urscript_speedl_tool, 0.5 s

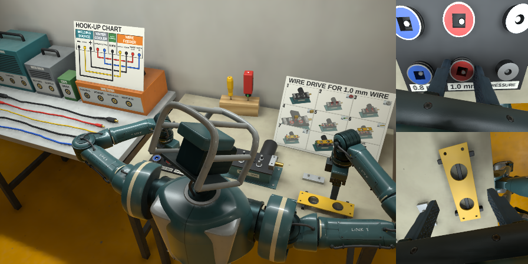R 390 928 790, 0 100 0, -40 0 -91, 77. L -209 1023 1070, 0 100 0, 78 0 -63, 36. Base. Camera 1045, -5 63 77, 100 8 0

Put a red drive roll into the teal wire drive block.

speedl(in_tool([0.000, 0.000, 0.000, 0.00, 0.00, 0.00]), a=5) # right
rq_move(77) # right
speedl(in_tool([0.011, 0.026, -0.084, 0.00, 0.00, -0.03]), a=5) # left
rq_move(195) # left
set_base([0.000, 0.000, 0.000])
